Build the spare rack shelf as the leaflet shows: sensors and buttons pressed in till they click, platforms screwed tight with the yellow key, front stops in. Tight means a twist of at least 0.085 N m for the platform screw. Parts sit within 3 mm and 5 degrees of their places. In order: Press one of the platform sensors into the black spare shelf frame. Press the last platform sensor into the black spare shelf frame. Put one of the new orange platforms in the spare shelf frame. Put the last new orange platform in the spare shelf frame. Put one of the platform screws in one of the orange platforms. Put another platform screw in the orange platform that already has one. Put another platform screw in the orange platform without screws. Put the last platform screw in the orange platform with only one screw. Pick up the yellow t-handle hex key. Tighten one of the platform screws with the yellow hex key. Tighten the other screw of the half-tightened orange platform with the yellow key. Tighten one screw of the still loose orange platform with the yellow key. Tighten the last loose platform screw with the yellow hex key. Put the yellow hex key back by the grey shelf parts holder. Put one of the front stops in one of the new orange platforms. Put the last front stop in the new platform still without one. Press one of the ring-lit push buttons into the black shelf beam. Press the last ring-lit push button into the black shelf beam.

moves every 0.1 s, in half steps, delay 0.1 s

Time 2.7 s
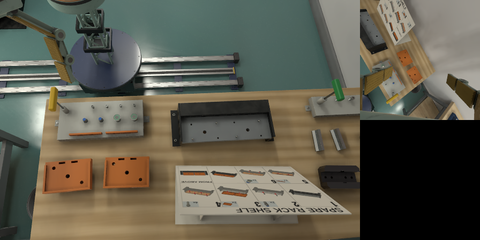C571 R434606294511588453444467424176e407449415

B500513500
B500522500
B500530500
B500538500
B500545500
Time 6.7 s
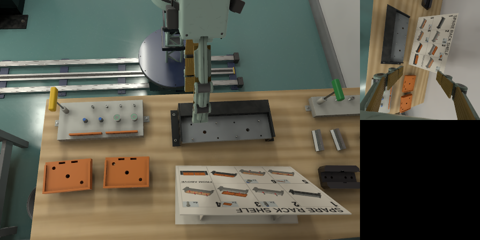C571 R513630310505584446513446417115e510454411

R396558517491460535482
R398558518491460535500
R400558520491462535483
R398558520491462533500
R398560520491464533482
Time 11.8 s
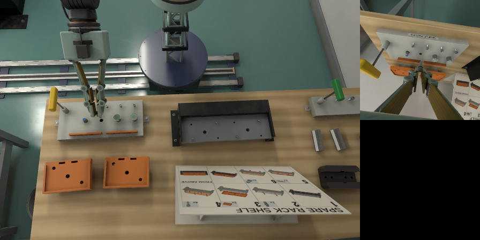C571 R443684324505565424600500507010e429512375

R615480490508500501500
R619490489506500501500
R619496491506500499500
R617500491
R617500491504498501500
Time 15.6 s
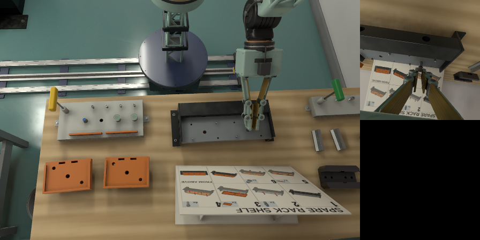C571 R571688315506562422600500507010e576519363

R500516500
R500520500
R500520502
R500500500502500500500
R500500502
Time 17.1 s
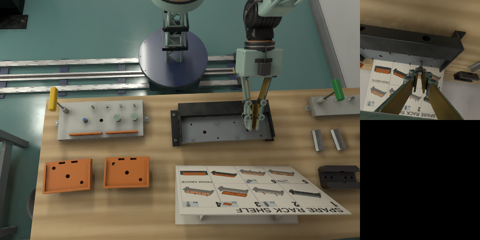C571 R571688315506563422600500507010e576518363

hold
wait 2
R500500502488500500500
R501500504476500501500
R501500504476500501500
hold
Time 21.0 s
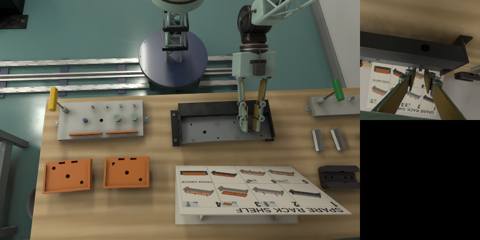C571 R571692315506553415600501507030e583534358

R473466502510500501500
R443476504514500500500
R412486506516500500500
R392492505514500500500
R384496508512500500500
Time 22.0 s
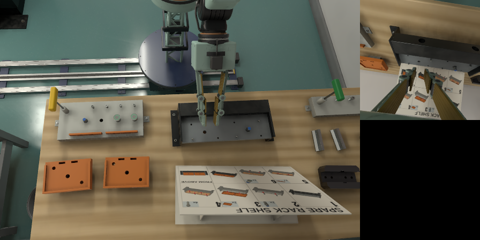C571 R532684318505566425600501507030e533514351

R384500507512500500500
R384502507514500500500
R384500506
R384498507506500499500
R384500507502500500500
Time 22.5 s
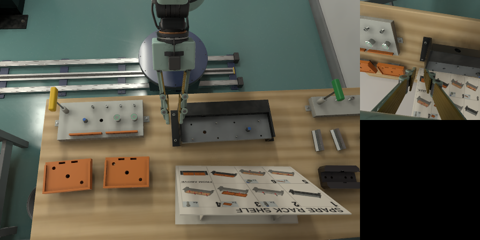C571 R502685319505573432600500507030e496507354

R384500506496500499500
R384500506494500499500
R382500507492502499500
R384498507494500499500
R386500508494500499500
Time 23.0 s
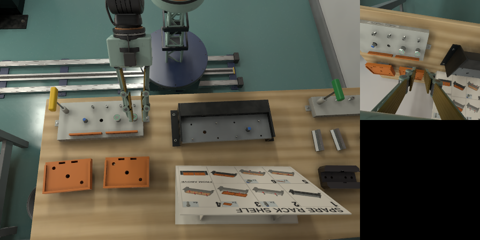C571 R472685321505571430600500507030e461508362

R384502506494500499500
R386502508494502499500
R384504506494502501500
R386508506494500501500
R402524506492500501500
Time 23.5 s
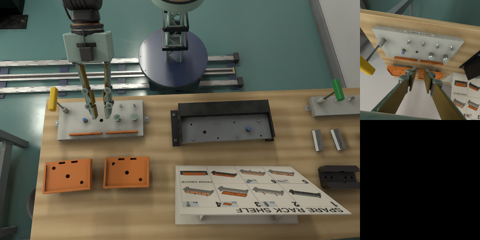C571 R442685322505567426600500507030e432511375

R422538505490502499500
R457542504492502499500
R484538502
R500524500498502502500
R502516498
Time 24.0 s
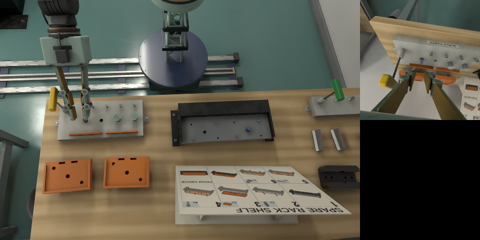C571 R426693323507563422600499508030e413522381

hold
hold
hold
hold
hold
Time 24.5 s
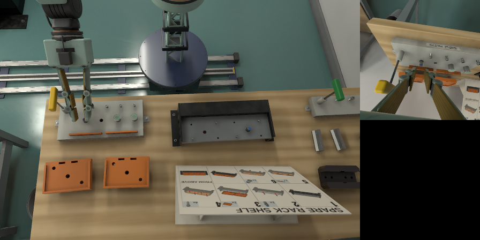C571 R426695323505562422600500507030e413525379

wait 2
R500512500
R500524500
R500530500
R500526500
R500516500
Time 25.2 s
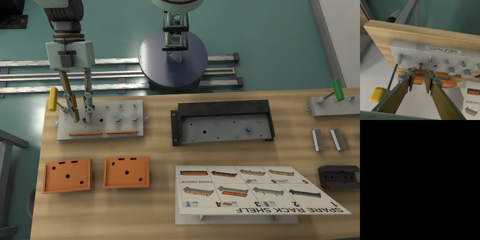C571 R426699323505563422600500507030e412529378

R500510500
hold
hold
R500500500500500500470
hold
hold
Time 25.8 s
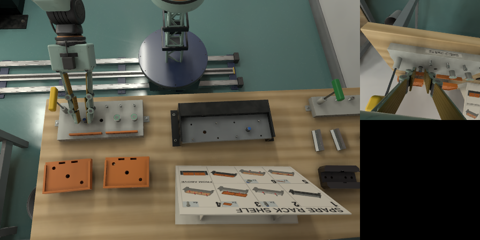C571 R426701323505562422600500507030e411532377

hold
hold
hold
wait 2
R500482500
R500466500
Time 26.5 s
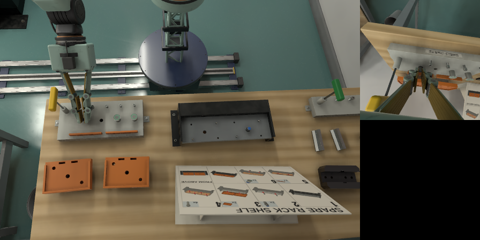C571 R426702323505562422600500507010e411532377

R500450500
R502444498
R514428498502500500500
R531418498504500501500
R564434493
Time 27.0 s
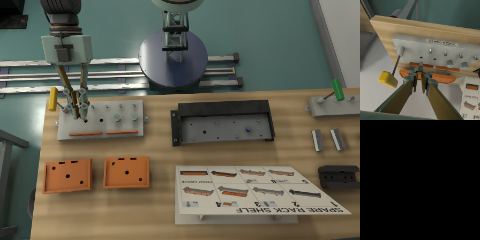C571 R427689323505563422600500507010e416518381

R594460489504500501500
R611482484
R615492486502500500500
R615496488
R615500486
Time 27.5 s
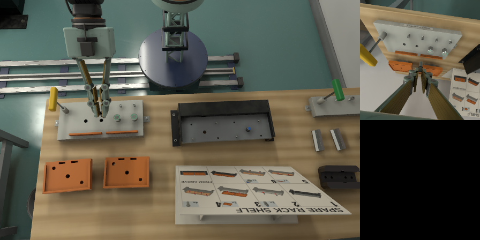C571 R450678321504565424600501506010e440506374

R617500487502498498500
R615500486
R615500488
R615500488
R615500488498500500500
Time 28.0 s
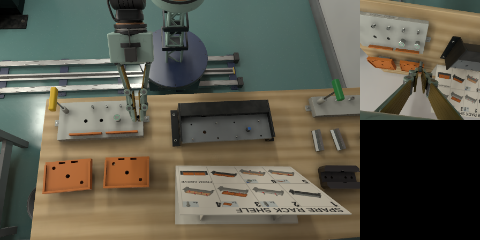C571 R479678318505566425600500507010e468506360

R617500487496500501500
R617502487
R615502486496500499500
R615502488
R613504488496500499500
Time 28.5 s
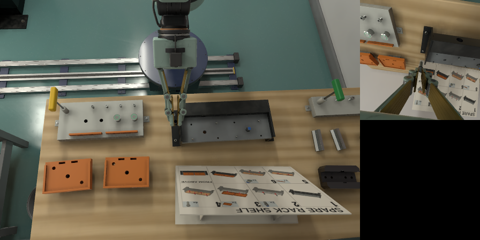C571 R509678314505565424600500507010e503508353

R605514489496500501500
R588524490496500501500
R553532496496500499500
R520532499
R500524500
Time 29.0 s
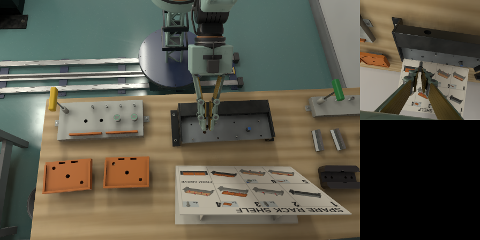C571 R532683312504563422600500506010e533515351

R498514500
R498504500
R500502500
hold
hold
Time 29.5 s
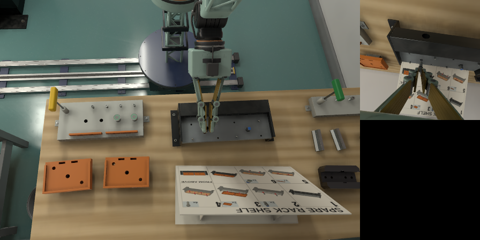C571 R532686312505562422600500506010e533519348

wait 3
R500502500
R500506500
R498510500
R498512500
R500512502
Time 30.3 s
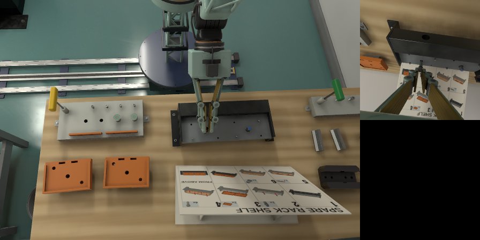C571 R532688312505562422600500506010e533521347

R502512502
R500512500
R500512500
R500510500
R500510500
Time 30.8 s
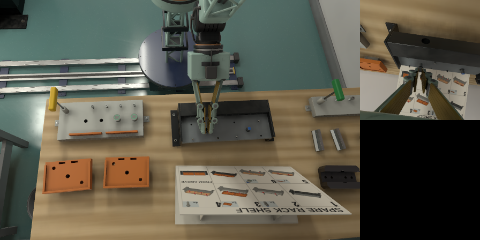C571 R532691312505562422600500507010e533524345

R500512500
R500512500
R500512500
R500512500
R500510500
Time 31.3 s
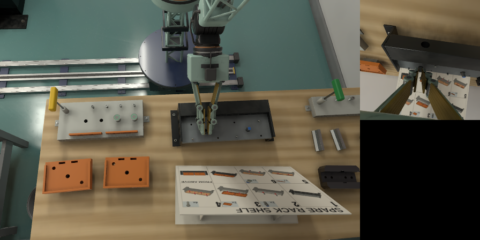C571 R532694312505562422600500507010e534528344

hold
R500508500
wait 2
R500506500502500500514
R500502500502500500519
hold
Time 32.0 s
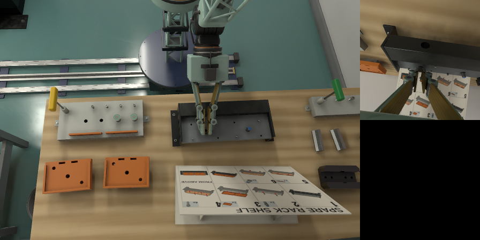C571 R532694312505562422600500507010e534529343

R500500500
hold
R500498500
R500488500
R500476500502500500507
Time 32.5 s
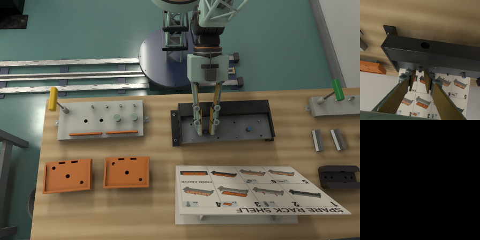C571 R532694312505562422600500506030e534529343

R500466500508498501500
R494464499514498502524
R470468498520502503500
R442478494524506503525
R413488489526508504500
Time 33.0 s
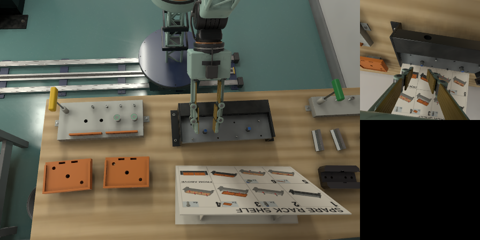C571 R530687312504568427600501507054e530513351

R395494485530510504527
R388496478530512502500
R389498468530510502531
R393500456530508502500
R399498445530508500527
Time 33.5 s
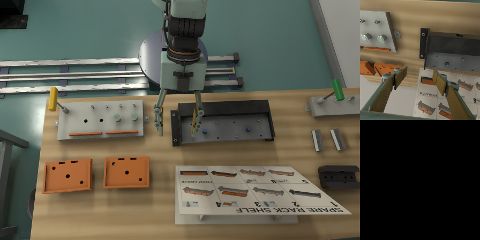C571 R505685307497583444600503499099e507498360

R408498434530506500500
R414500425528504502521
R419502420526500502500
R423502420524500499522
R426508423522498499500
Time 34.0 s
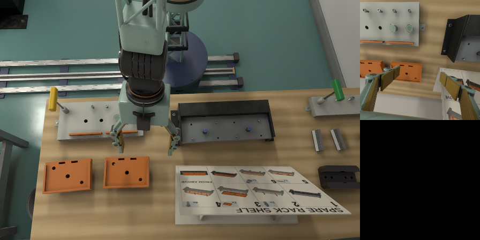C571 R481685289495594466600504497139e491497362

R427516431522498499517
R448528452524496499500
R474536472525496497500
R491542491522494499500
R496540499520494499500
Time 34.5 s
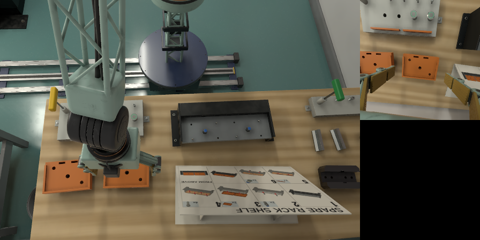C571 R467690274499599490600501501164e482512353

R500528502512496500500
R500514500
R500502500500500500500
hold
hold
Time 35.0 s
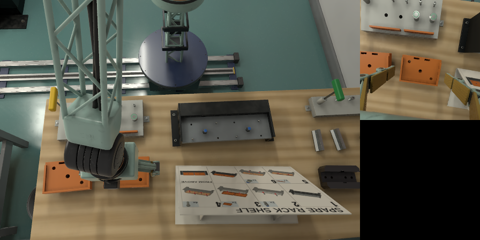C571 R467696274500600500600500504164e481521348

hold
hold
hold
hold
R502508502
R501518504500500502496
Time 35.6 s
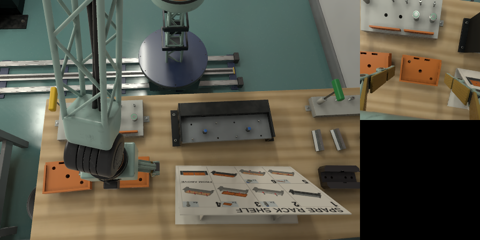C571 R467696274500600500600500504164e481521348

R501522504
R500520502500500500493
R500512500
R500508500
hold
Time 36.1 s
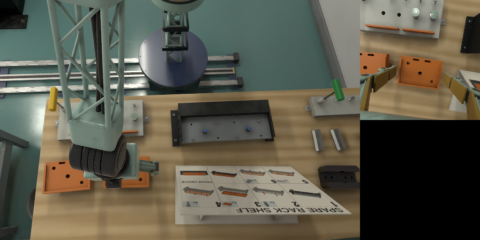C571 R467700275500600500600500504157e481523347

R500500500500500500473
hold
hold
hold
hold
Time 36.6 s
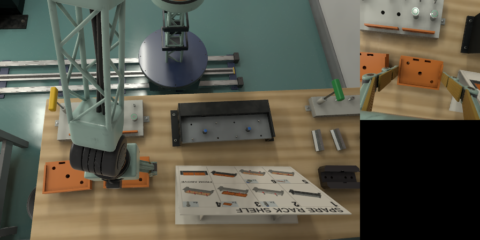C571 R467701275500600500600500504145e481524347

hold
R500482500
R500462500
R500432500
R500412500
R505396505
R516392512
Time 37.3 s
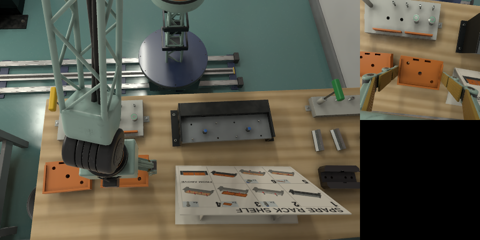C571 R467689275500600499600500504145e482515351

R540408530
R564428548502498500500
R580454560
R588468565
R591484568
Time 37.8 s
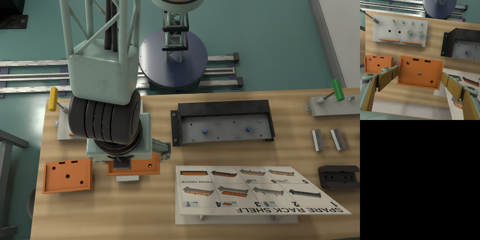C571 R478668283499600498600501504145e490496363

R591492570
R592496566
R594498562
R599498559504498499500
R602498551
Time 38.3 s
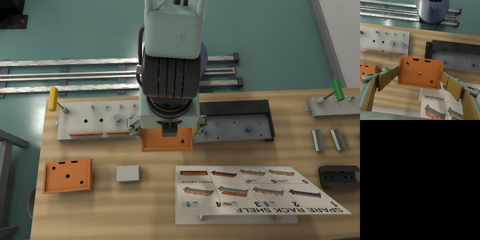C571 R502666301499600499600501504145e505486370

R607498546
R608498538505498497500
R611498528
R612498520
R613500512
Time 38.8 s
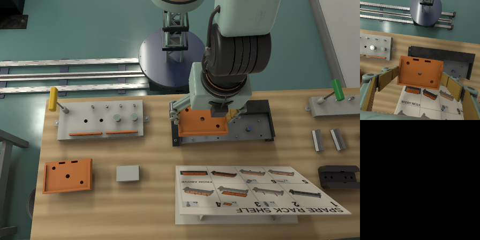C571 R529666312499600500600501506145e523482374

R615500504
R615502498
R614510496
R607526497500498498500
R595544498
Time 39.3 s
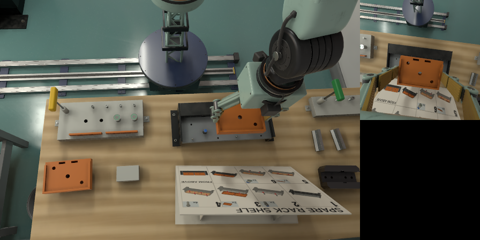C571 R558667313498600501600502506145e541485376

R563568497499498496500
R529584498
R504572499
R500548500
R500522500
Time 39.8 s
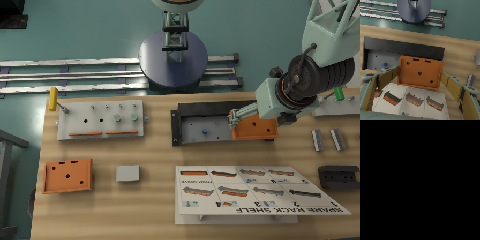C571 R572684313499600501600501507145e552497368

R500512500
hold
hold
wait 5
R498500500
R498502498
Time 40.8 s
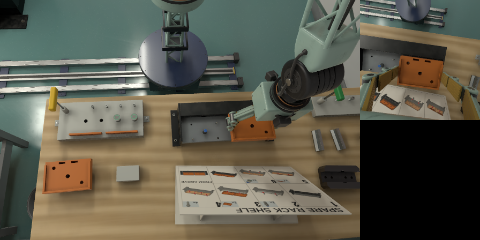C571 R572688313500600501600500507145e553499366

R498504498
R500506500
R500508500498500500500
R500508500
R500506500
